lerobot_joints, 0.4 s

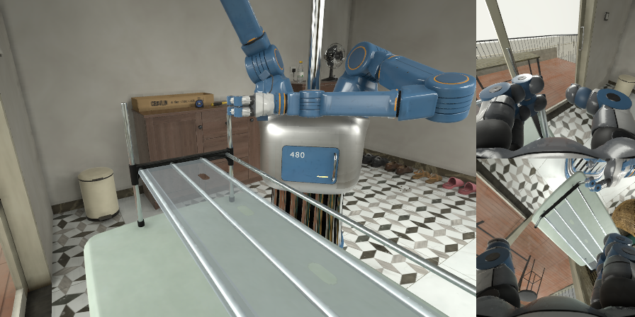R joints 8 20 11 51 -25 108 -96, 458 -337 1323, 0 0 -100, 0 100 0, 115, tips 0 -72 116, 15 70 117, -15 70 117. L joints 31 92 59 130 -24 -24 6, 331 -223 1038, 18 -98 0, -98 -18 0, 24, tips 0 24 108, 15 -23 110, -13 -22 109. Torso joints 206. Camera 1096 -23 1141, -92 -22 -32, -23 97 -2
{"right_j1.pos": 8.3, "right_j2.pos": 20.4, "right_j3.pos": 11.0, "right_j4.pos": 51.1, "right_j5.pos": -25.2, "right_j6.pos": 107.8, "right_j7.pos": -96.0, "right_grip.pos": 100, "right_thumb_x.pos": 0.0, "right_thumb_y.pos": -71.6, "right_thumb_z.pos": 115.8, "right_index_x.pos": 15.3, "right_index_y.pos": 70.5, "right_index_z.pos": 117.4, "right_middle_x.pos": -15.3, "right_middle_y.pos": 70.4, "right_middle_z.pos": 117.4, "left_j1.pos": 30.5, "left_j2.pos": 92.3, "left_j3.pos": 58.8, "left_j4.pos": 130.1, "left_j5.pos": -23.6, "left_j6.pos": -23.9, "left_j7.pos": 6.0, "left_grip.pos": 21, "left_thumb_x.pos": 0.0, "left_thumb_y.pos": 23.8, "left_thumb_z.pos": 107.6, "left_index_x.pos": 15.3, "left_index_y.pos": -22.6, "left_index_z.pos": 109.5, "left_middle_x.pos": -12.7, "left_middle_y.pos": -22.4, "left_middle_z.pos": 108.8, "t1.pos": 205.9}

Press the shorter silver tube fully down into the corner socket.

{"right_j1.pos": 8.4, "right_j2.pos": 20.6, "right_j3.pos": 11.0, "right_j4.pos": 50.8, "right_j5.pos": -25.2, "right_j6.pos": 107.9, "right_j7.pos": -96.1, "right_grip.pos": 100, "right_thumb_x.pos": 0.0, "right_thumb_y.pos": -71.6, "right_thumb_z.pos": 115.8, "right_index_x.pos": 15.3, "right_index_y.pos": 70.4, "right_index_z.pos": 117.4, "right_middle_x.pos": -15.3, "right_middle_y.pos": 70.4, "right_middle_z.pos": 117.4, "left_j1.pos": 31.7, "left_j2.pos": 95.2, "left_j3.pos": 57.0, "left_j4.pos": 128.6, "left_j5.pos": -26.1, "left_j6.pos": -22.7, "left_j7.pos": 5.2, "left_grip.pos": 21, "left_thumb_x.pos": 0.0, "left_thumb_y.pos": 23.1, "left_thumb_z.pos": 106.9, "left_index_x.pos": 15.3, "left_index_y.pos": -22.7, "left_index_z.pos": 109.5, "left_middle_x.pos": -16.8, "left_middle_y.pos": -22.5, "left_middle_z.pos": 109.5, "t1.pos": 205.7}
